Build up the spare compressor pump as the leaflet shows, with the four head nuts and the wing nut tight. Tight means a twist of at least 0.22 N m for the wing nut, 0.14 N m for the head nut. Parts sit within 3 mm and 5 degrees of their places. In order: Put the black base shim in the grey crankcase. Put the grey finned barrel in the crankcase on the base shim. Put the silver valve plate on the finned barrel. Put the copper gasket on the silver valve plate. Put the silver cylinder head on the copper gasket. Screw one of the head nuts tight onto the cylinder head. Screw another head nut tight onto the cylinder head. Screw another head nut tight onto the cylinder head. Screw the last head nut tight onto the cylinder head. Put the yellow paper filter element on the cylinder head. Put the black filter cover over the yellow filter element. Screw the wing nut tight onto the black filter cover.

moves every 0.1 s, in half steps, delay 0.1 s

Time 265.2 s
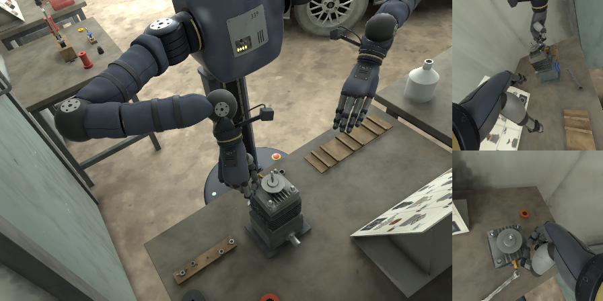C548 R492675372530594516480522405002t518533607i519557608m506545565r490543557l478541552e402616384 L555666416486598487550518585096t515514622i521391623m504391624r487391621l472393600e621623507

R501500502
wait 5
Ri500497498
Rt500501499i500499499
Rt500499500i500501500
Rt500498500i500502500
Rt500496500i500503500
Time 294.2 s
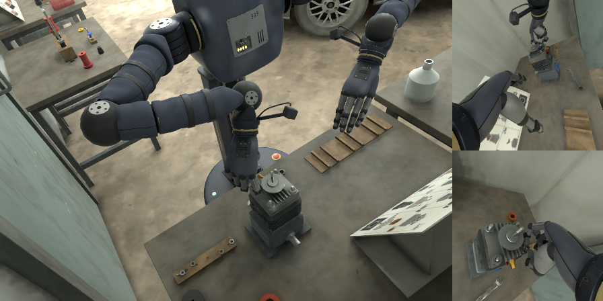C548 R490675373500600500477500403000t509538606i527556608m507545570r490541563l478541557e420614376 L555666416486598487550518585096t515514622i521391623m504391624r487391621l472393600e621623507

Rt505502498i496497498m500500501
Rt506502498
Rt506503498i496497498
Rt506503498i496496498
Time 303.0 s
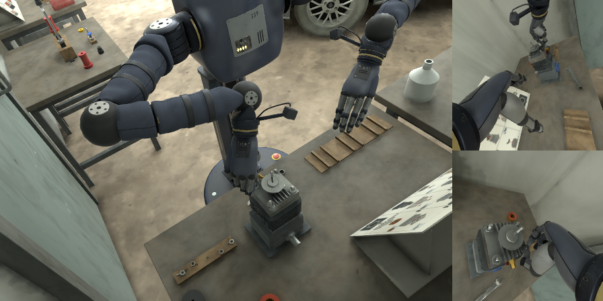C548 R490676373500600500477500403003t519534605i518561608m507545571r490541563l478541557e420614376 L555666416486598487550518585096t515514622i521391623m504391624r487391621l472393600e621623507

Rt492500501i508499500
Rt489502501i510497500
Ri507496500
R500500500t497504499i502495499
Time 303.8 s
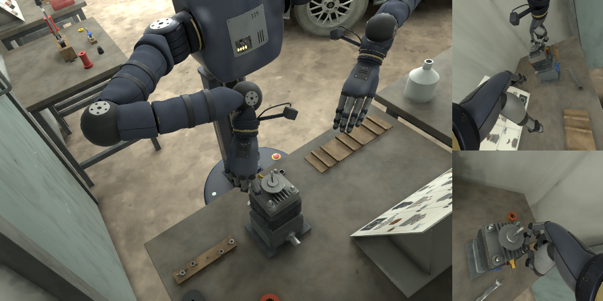C548 R491676373500600500477500403000t509538605i527557607m507545571r490541563l478541557e420614376 L555666416486598487550518585096t515514622i521391623m504391624r487391621l472393600e621623507

Rt505503499
Rt505503498i496497497
Rt506503498i496497498
Rt506503498i496496498
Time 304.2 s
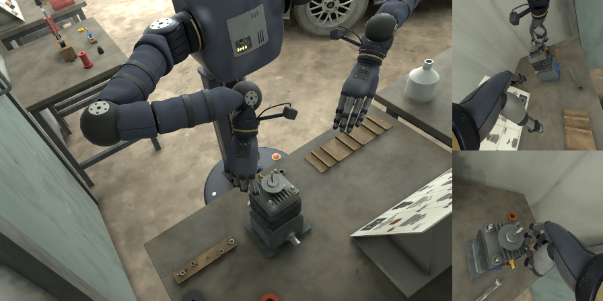C548 R490676373500600500477500403000t512537606i525558608m507545571r490541563l478541557e420614377 L555666416486598487550518585096t515514622i521391623m504391624r487391621l472393600e621623507

Rt505503498i496496498
Rt505504498
hold
Rt502499500i499501500
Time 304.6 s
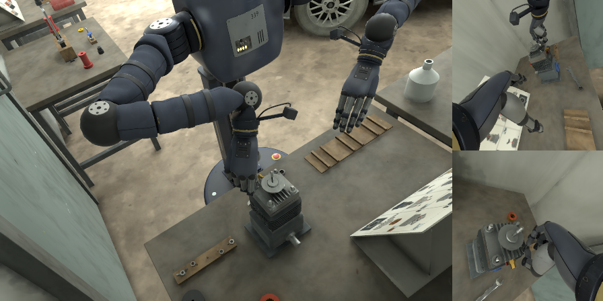C548 R490676373500600500477500403001t517535606i519559608m507545571r490541563l478541557e420614376 L555666416486598487550518585096t515514622i521391623m504391624r487391621l472393600e621623507

Rt502498499i499504499
Rt501497499i499505500
Rt498497500i502504500
Rt493499500i506501500
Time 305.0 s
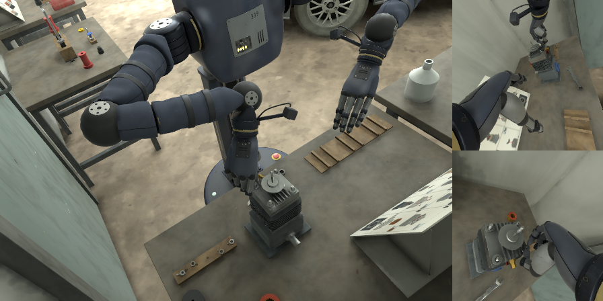C548 R490676373500600500477500403005t519534605i518562607m507545571r490541563l478541557e420614376 L555666416486598487550518585096t515514622i521391623m504391624r487391621l472393600e621623507

Rt490501500i510498500
Rt490502500i509496500
Rt495503500i504495499
Rt500505500i498494499
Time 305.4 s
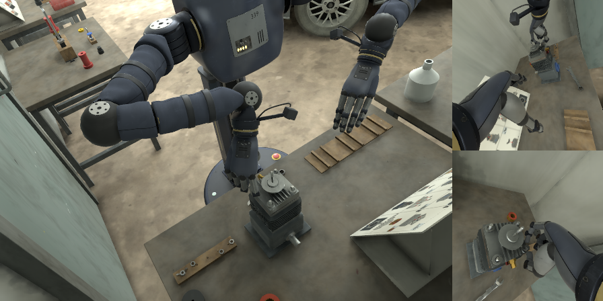C548 R490676373500600500477500403005t509533605i528562608m507545571r490541563l478541557e420614376 L555666416486598487550518585096t515514622i521391623m504391624r487391621l472393600e621623507

Rt504507499i495493498
Rt505505499i496494499
hold
Rt505503498i497496498
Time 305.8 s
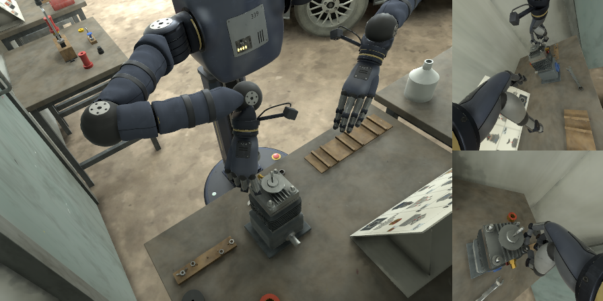C548 R491676373500600500477500403000t509538606i526557608m507545571r490541563l478541557e420614376 L555666416486598487550518585096t515514622i521391623m504391624r487391621l472393600e621623507

Rt505503498
Rt506503498i496497497
Rt506503497i496497497
Rt506503497i496496497
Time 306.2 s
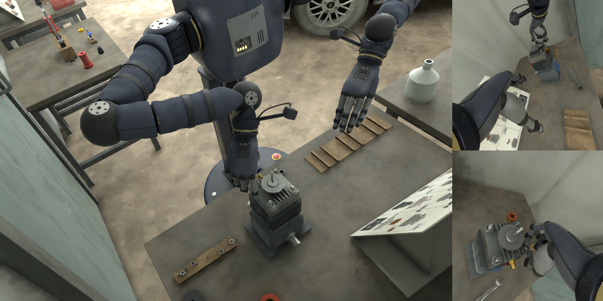C548 R490676373500600500477500403000t512536606i524558608m507545571r490541563l478541557e420614377 L555666416486598487550518585096t515514622i521391623m504391624r487391621l472393600e621623507

Rt505503498i497496498
Rt504504498
Rt502499500i498500500
Rt502498500i499503500
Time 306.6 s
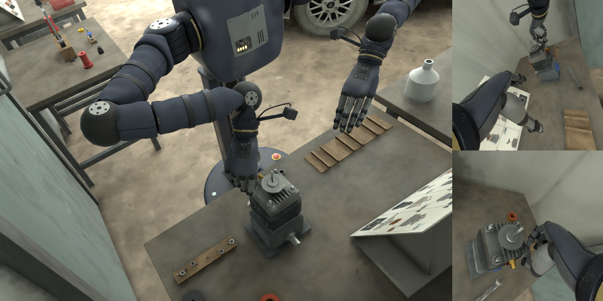C548 R490676373500600500477500403001t518535605i519559608m507545571r490541563l478541557e420614376 L555666416486598487550518585096t515514622i521391623m504391624r487391621l472393600e621623507

Rt502497500i499505500
Rt499497500i500505500
Rt495499500i505502500
Rt491501500i509499500
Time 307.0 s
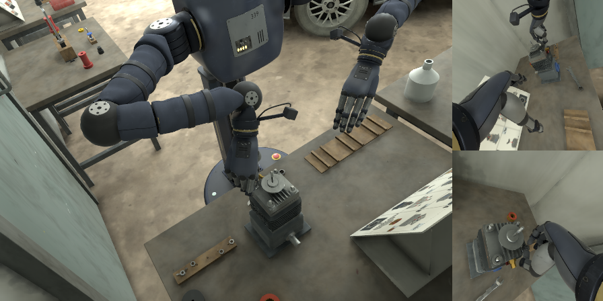C548 R490676373500600500477500403007t519532605i518563608m507545571r490541563l478541557e420614376 L555666416486598487550518585096t515514622i521391623m504391624r487391621l472393600e621623507

Rt489502500i510496500
R500500500t493503500i506495499
Rt498504500i501494499
Rt503506499i497494498
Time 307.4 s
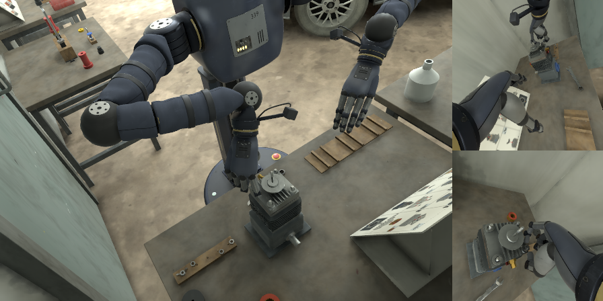C548 R490676373500600500477500403003t508534605i529560608m507545571r490541563l478541557e420614376 L555666416486598487550518585096t515514622i521391623m504391624r487391621l472393600e621623507

Rt504507498i495493498
Rt504504499i496496499
Rt505503499
hold
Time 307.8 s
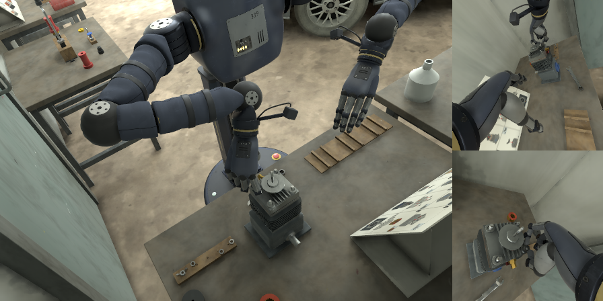C548 R491676373500600500477500403000t509538606i526557607m507545571r490541563l478541557e420614376 L555666416486598487550518585096t515514622i521391623m504391624r487391621l472393600e621623507

Rt506503498i497497498
Rt506503498i496497498
Rt506503497i495497497
Rt505504497
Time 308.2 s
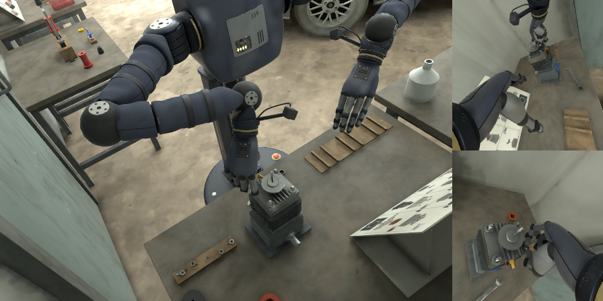C548 R490676373500600500477500403000t514536606i523558608m507545571r490541563l478541557e420614376 L555666416486598487550518585096t515514622i521391623m504391624r487391621l472393600e621623507

Rt505504498i498496498
hold
Rt502499500i499501500
Rt501497499i498505500
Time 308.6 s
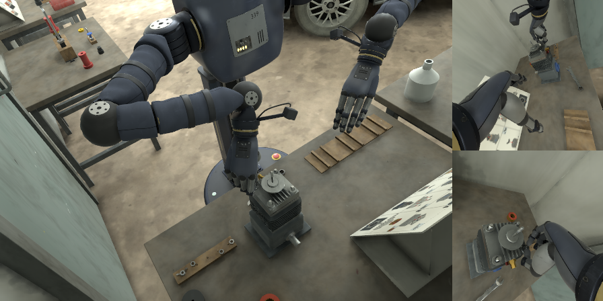C548 R490676373500600500477500403001t518535606i519559608m507545571r490541563l478541557e420614376 L555666416486598487550518585096t515514622i521391623m504391624r487391621l472393600e621623507

Ri499505500
Rt497497500i503503500
Rt492500500i507500500
Rt489501501i509497500
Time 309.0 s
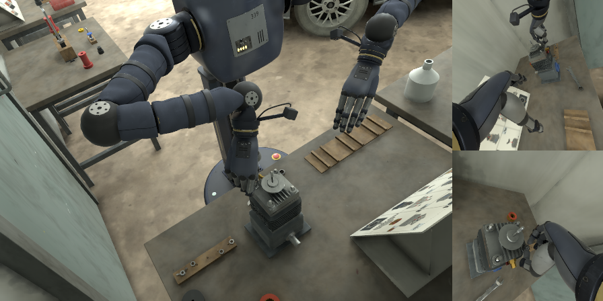C548 R490676373500600500477500403007t518532605i519564608m507545571r490541563l478541557e420614376 L555666416486598487550518585096t515514622i521391623m504391624r487391621l472393600e621623507

Rt491502500i508496500
R500500500t496503500i503495499
Rt501506499i498494499
Rt505507499i496493498
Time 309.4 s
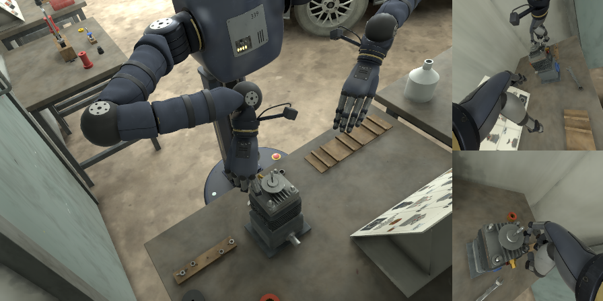C548 R490676373500600500477500403003t507534605i529559607m507545571r490541563l478541557e420614376 L555666416486598487550518585096t515514622i521391623m504391624r487391621l472393600e621623507

Rt505505499i496495499
hold
Rt505503499
Rt505503498i497496497
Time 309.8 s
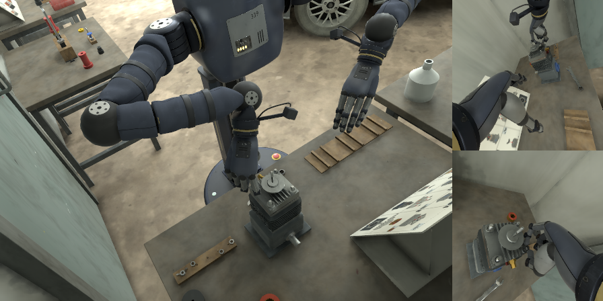C548 R490676373500600500477500403000t510537606i526557608m507545571r490541563l478541557e420614376 L555666416486598487550518585096t515514622i521391623m504391624r487391621l472393600e621623507

Rt506503498i496496497
Rt506503497i495496497
Rt506503497i496496497
Rt505504498
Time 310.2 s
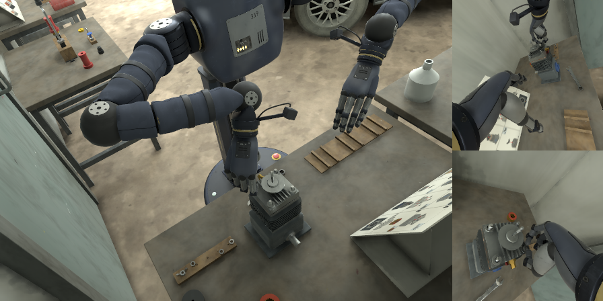C548 R490676373500600500477500403001t514536606i522558608m507545571r490541563l478541557e420614376 L555666416486598487550518585096t515514622i521391623m504391624r487391621l472393600e621623507

Ri499496498
Rt502499500i499501500
Rt502498500i499503500
Rt502497500i499505500
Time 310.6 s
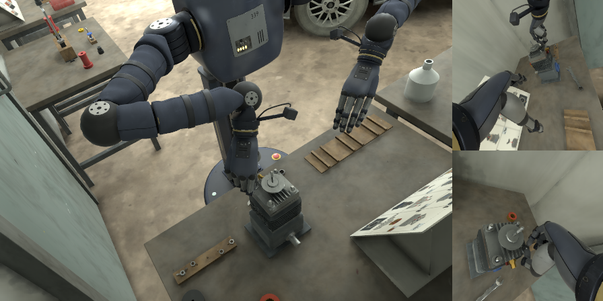C548 R490676373500600500477500403002t518535606i519559608m507545571r490541563l478541557e420614376 L555666416486598487550518585096t515514622i521391623m504391624r487391621l472393600e621623507

Rt499497500i501504500
Rt494499500i505502500
Rt490501500i509498500
Rt489502500i509496500
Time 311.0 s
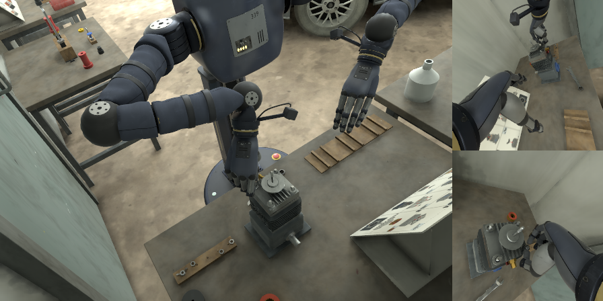C548 R490676373500600500477500403007t517532606i520564608m507545571r490541563l478541557e420614376 L555666416486598487550518585096t515514622i521391623m504391624r487391621l472393600e621623507

Rt493503500i505495500
Rt499504499i500495499
Rt504506499i496493498
Rt505507499i496493498
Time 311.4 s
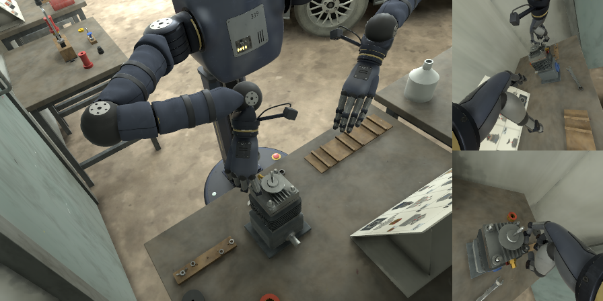C548 R490676373500600500477500403001t507535605i528558608m507545571r490541563l478541557e420614376 L555666416486598487550518585096t515514622i521391623m504391624r487391621l472393600e621623507

Rt504504499i497496498
Rt505503499
Ri496497497
Rt506502498i496497497
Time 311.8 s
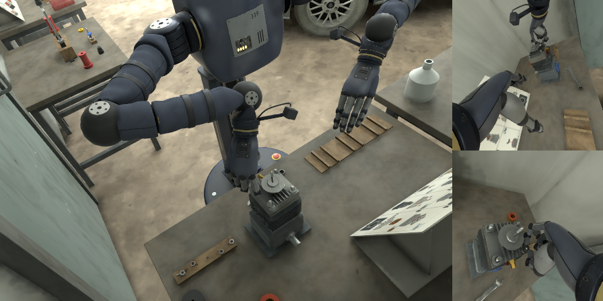C548 R490676373500600500477500403000t510538606i526557608m507545571r490541563l478541557e420614376 L555666416486598487550518585096t515514622i521391623m504391624r487391621l472393600e621623507

R500502500t506503498i495496498
Rt506503497i496496497
Rt506503498i497496498
Rt505504498
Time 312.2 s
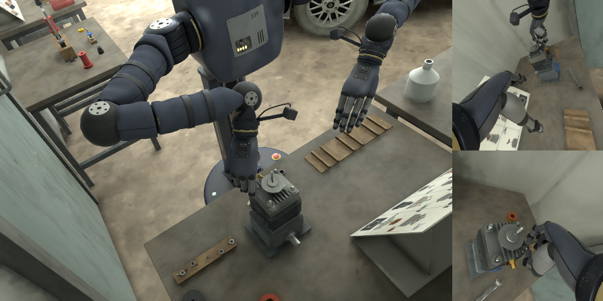C548 R490676373500600500477500403001t515536606i521559608m507545571r490541563l478541557e420614376 L555666416486598487550518585096t515514622i521391623m504391624r487391621l472393600e621623507

hold
Rt502499500i499502500
Rt502497500i499505500
Rt500497500
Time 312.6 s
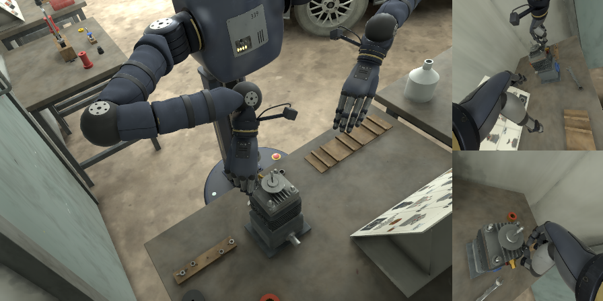C548 R490676373500600500477500403002t519535606i519559608m507545571r490541563l478541557e420614376 L555666416486598487550518585096t515514622i521391623m504391624r487391621l472393600e621623507

Rt495498500i503503500
Rt491500500i508500500
Rt489502500i510497500
Ri507496500
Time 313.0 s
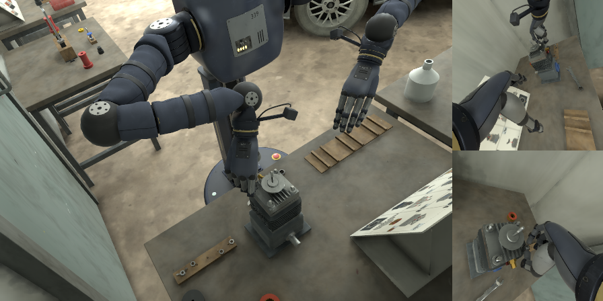C548 R490676373500600500477500403006t515532606i522563608m507545571r490541563l478541557e420614376 L555666416486598487550518585096t515514622i521391623m504391624r487391621l472393600e621623507

Rt497504499i502495499
Rt502506499i497494498
Rt505507499i496493498
hold
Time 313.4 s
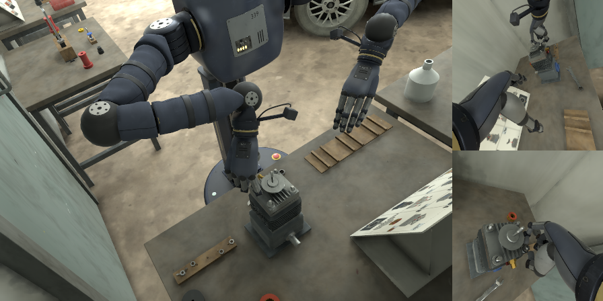C548 R490676373500600500477500403000t508537605i527557607m507545571r490541563l478541557e420614376 L555666416486598487550518585096t515514622i521391623m504391624r487391621l472393600e621623507

Rt505503499i497496499
hold
Rt506502498i496497498
Ri496497497
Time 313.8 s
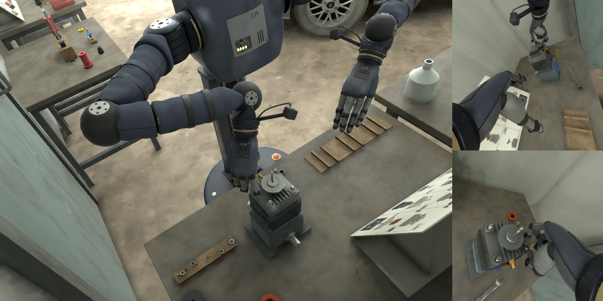C548 R490676373500600500477500403000t510537606i526557608m507545571r490541563l478541557e420614376 L555666416486598487550518585096t515514622i521391623m504391624r487391621l472393600e621623507

Rt506503497i495496497
Rt506503497i496496497
Rt505504498
Rt504504498i499496498
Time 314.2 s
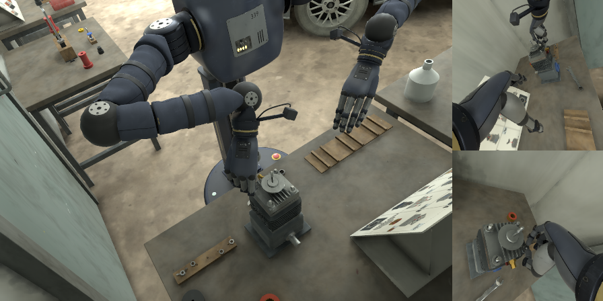C548 R490676373500600500477500403001t516535605i520559608m507545571r490541563l478541557e420614376 L555666416486598487550518585096t515514622i521391623m504391624r487391621l472393600e621623507

Rt502499500i499501500
Rt502498500i499504500
Rt501497500i499505500
Rt498498500i502504500
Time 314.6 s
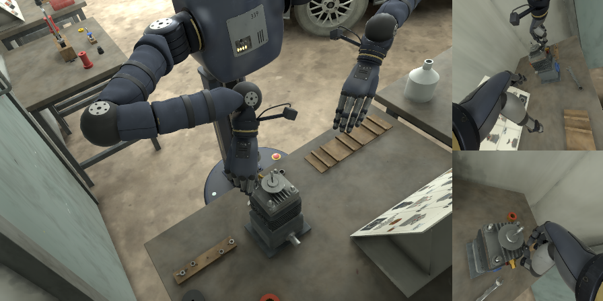C548 R490676373500600500477500403003t519534605i518560607m507545571r490541563l478541557e420614376 L555666416486598487550518585096t515514622i521391623m504391624r487391621l472393600e621623507

Rt493499500i506501500
Rt490501500i510498500
Rt490502500i509496500
R500500500t495503500i504495500
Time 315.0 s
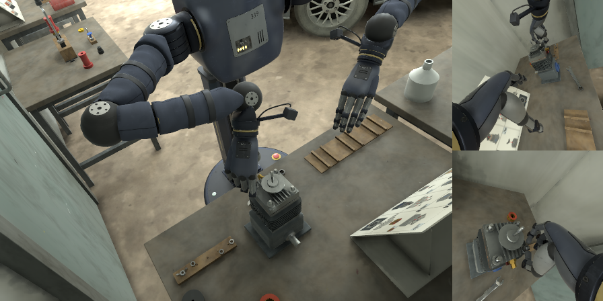C548 R490676373500600500477500403006t512532606i524563608m507545571r490541563l478541557e420614376 L555666416486598487550518585096t515514622i521391623m504391624r487391621l472393600e621623507

Rt500505499i499494499
Rt504507499i496493498
Rt505505499i496494498
hold
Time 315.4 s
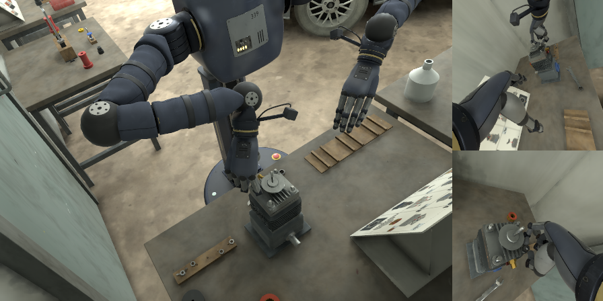C548 R490676373500600500477500403000t509538605i527556607m507545571r490541563l478541557e420614376 L555666416486598487550518585096t515514622i521391623m504391624r487391621l472393600e621623507

Rt505503499i497497498
Rt505503498i496497498
Rt506503498i496497498
Rt506503498i496497498
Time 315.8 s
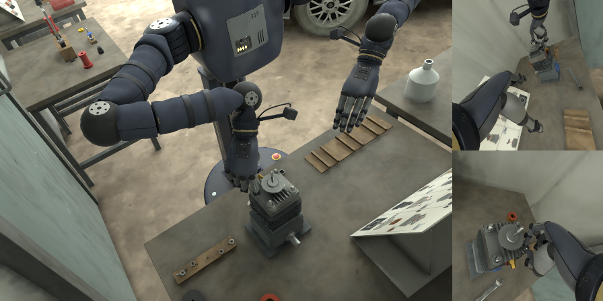C548 R490676373500600500477500403000t511537606i525557608m507545571r490541563l478541557e420614376 L555666416486598487550518585096t515514622i521391623m504391624r487391621l472393600e621623507

Rt506503497i496496497
Rt505504497
Rt504504498i498496498
Rt502499500i498501500
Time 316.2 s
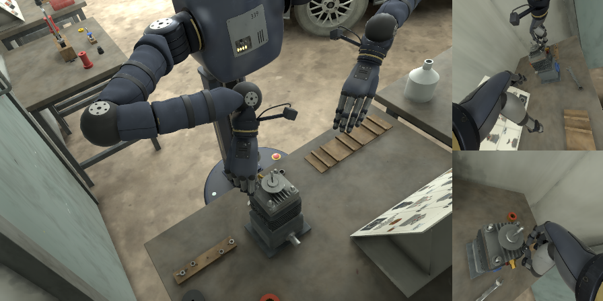C548 R490676373500600500477500403001t517535606i520559608m507545571r490541563l478541557e420614376 L555666416486598487550518585096t515514622i521391623m504391624r487391621l472393600e621623507

Rt502498500i499503500
Rt502497500i499505500
Rt500497500i501504500
Rt495499500i504502500
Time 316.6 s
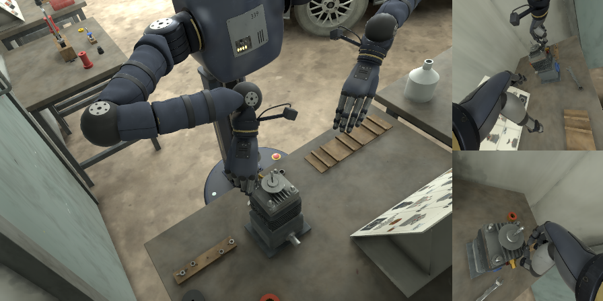C548 R490676373500600500477500403005t519533606i518562608m507545571r490541563l478541557e420614376 L555666416486598487550518585096t515514622i521391623m504391624r487391621l472393600e621623507

Rt490501500i508499500
Rt489502500i510497500
R500500500t493503500i507496500
Rt498504499i501495499
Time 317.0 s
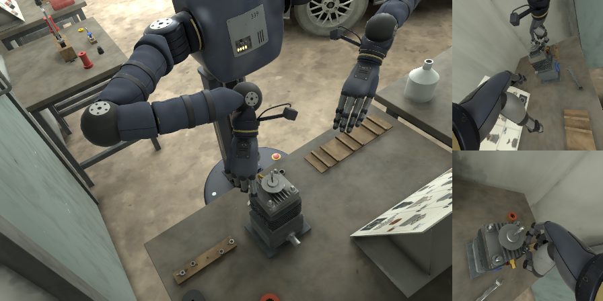C548 R490676373500600500477500403005t510533606i526562608m507545571r490541563l478541557e420614376 L555666416486598487550518585096t515514622i521391623m504391624r487391621l472393600e621623507

Rt503506499i496493498
Rt505507499i495493498
Rt505504500
Rt505503499i497496498
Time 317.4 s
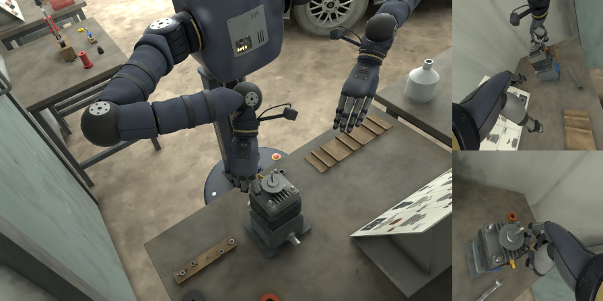C548 R491676373500600500477500403000t509538605i526557607m507545571r490541563l478541557e420614376 L555666416486598487550518585096t515514622i521391623m504391624r487391621l472393600e621623507

Rt505503498
Rt505503498i496496498
Rt506503498
Rt506503497i496496497
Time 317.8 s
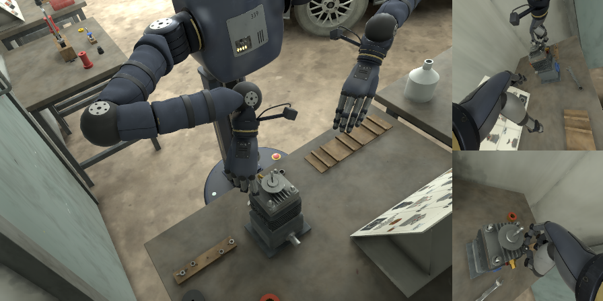C548 R490676373500600500477500403000t511536606i524558608m507545571r490541563l478541557e420614376 L555666416486598487550518585096t515514622i521391623m504391624r487391621l472393600e621623507

Rt506504497i497496497
Ri497496497
Rt504504498i499496498
Rt502499500i499502500
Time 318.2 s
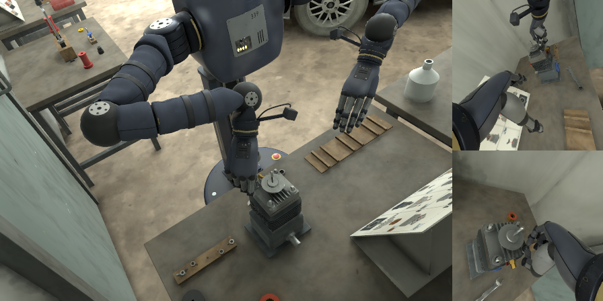C548 R490676373500600500477500403001t517535606i519559608m507545571r490541563l478541557e420614376 L555666416486598487550518585096t515514622i521391623m504391624r487391621l472393600e621623507

Rt502497500i499505500
hold
Rt497498500i503503500
Rt492500500i507500500
